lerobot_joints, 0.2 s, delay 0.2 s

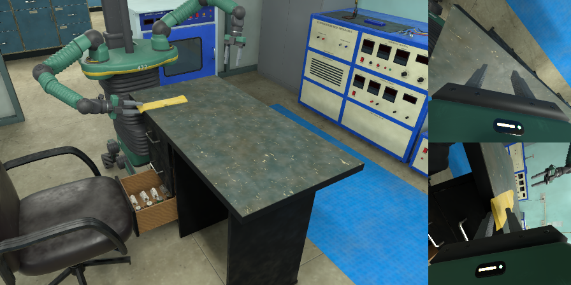R joints 80 106 71 103 -31 58 -7, 432 -120 610, 3 96 -28, 1 28 96, 32. L joints 90 59 82 95 -46 74 -65, 437 438 738, 12 -23 -97, 88 47 0, 60. Torso joints 527. Base. Camera 1894 -593 1370, -71 45 -55, 53 85 0
{"right_j1.pos": 79.7, "right_j2.pos": 106.1, "right_j3.pos": 70.7, "right_j4.pos": 102.6, "right_j5.pos": -30.6, "right_j6.pos": 57.6, "right_j7.pos": -7.2, "right_grip.pos": 29, "left_j1.pos": 89.9, "left_j2.pos": 59.3, "left_j3.pos": 81.9, "left_j4.pos": 94.8, "left_j5.pos": -45.9, "left_j6.pos": 73.9, "left_j7.pos": -64.7, "left_grip.pos": 54, "t1.pos": 526.6, "forward.pos": 0.0, "left.pos": 0.0, "turn_left.pos": 0.0}

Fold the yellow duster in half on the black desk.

{"right_j1.pos": 79.8, "right_j2.pos": 106.3, "right_j3.pos": 70.6, "right_j4.pos": 102.6, "right_j5.pos": -30.7, "right_j6.pos": 57.6, "right_j7.pos": -7.6, "right_grip.pos": 0, "left_j1.pos": 89.9, "left_j2.pos": 59.3, "left_j3.pos": 81.8, "left_j4.pos": 94.7, "left_j5.pos": -46.0, "left_j6.pos": 73.9, "left_j7.pos": -64.7, "left_grip.pos": 54, "t1.pos": 526.6, "forward.pos": 0.0, "left.pos": 0.0, "turn_left.pos": 0.0}
